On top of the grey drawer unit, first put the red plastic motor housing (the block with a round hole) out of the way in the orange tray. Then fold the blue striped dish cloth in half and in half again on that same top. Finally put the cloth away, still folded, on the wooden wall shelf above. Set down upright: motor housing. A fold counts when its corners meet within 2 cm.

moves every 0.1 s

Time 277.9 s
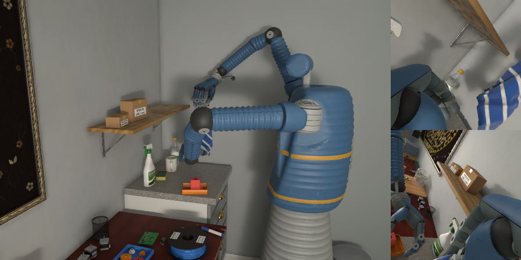C512 R515580777484598487425479437000t527568695i538590700m507585698r478584693e627464765 L511644728557532576580501440072t526474698i537376699m507376700r478375694e512563573

hold
hold
hold
hold
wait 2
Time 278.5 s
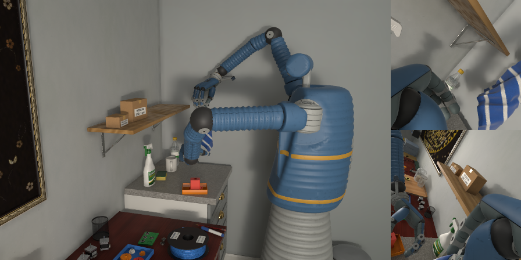C512 R515580777484598487425479437000t527568695i538590700m507585698r478584693e627464765 L511644728557532576580501440072t526474698i537376699m507376700r478375694e512563573

hold
hold
hold
hold
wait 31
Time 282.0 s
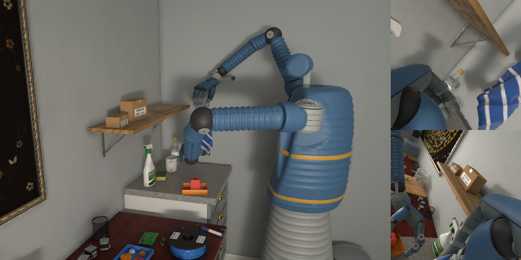C512 R515580777484598487425479437000t527568695i538590700m507585698r478584693e627464765 L511644728557532576580501440072t526474698i537376699m507376700r478375694e512563573

hold
hold
hold
hold
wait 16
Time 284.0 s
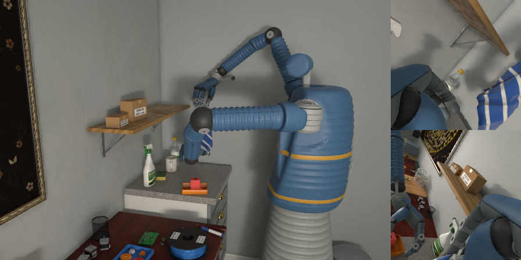C512 R515580777484598487425479437000t527568695i538590700m507585698r478584693e627464765 L511644728557532576580501440072t526474698i537376699m507376700r478375694e512563573

hold
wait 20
R500498498500498500500 L501499501500501500500
R500498498500495500500 L500500504
R499498497501492499500 L498501508501503499500
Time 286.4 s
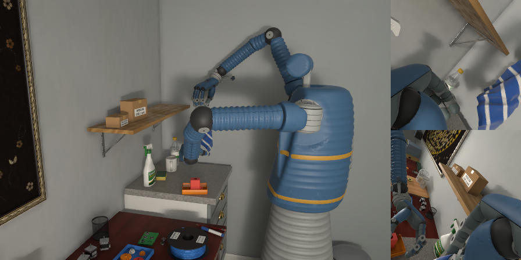C512 R514580777484598487428479434000t527568695i538590700m507585698r478584693e626465766 L511644729557532575579501439072t526474698i537376699m507376700r478375694e512562574

R499498497501490499500 L496503512502504499500
R498498496501487499500 L495504515502505498500
R498498496502485499500 L494505517502505498500
R497498495502484499500 L494504519501505498500
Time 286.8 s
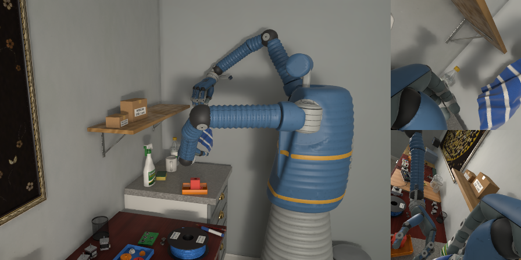C512 R514580777487598486438481423000t527568695i538590700m507585698r478584693e621467767 L509646735563528572575501434072t526474698i537376699m507376700r478375694e512561584

R497498495502484499500e472518511 L493504519501505498500e501508540
R497498495501484498500e471520512 L493505519501505499500
R498498495501484498500 L493505519502505499500
R498498495501484499500 L494506520502505499500
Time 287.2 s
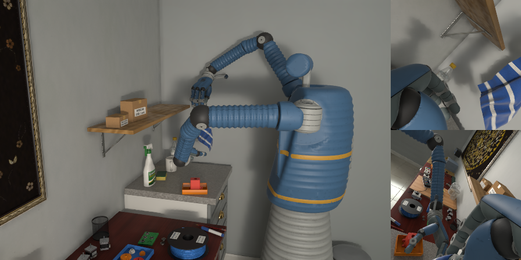C512 R513580775492599486454484413000t527568695i538590700m507585698r478584693e614472769 L507648741569526567570501428072t526474698i537376699m507376700r478375694e512564597

R498499494501484499500 L493505519502504498500
R498499494501485499500 L494504518502504498500
R499499495501487499500 L495504515501503499500
R499498496501490499500 L496502512501502499500
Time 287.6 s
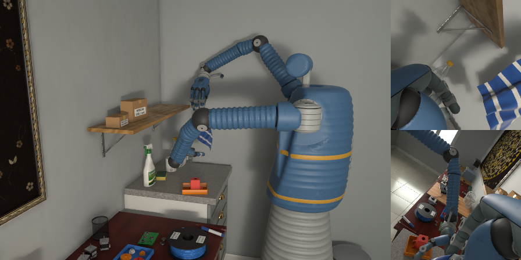C512 R512580774495599486470486406000t527568695i538590700m507585698r478584693e608476770 L505650747574522563565501424072t526474698i537376699m507376700r478375694e514568609

R500498497501492499500 L498501508500501500500
L499500504500500500500
hold
R501498498
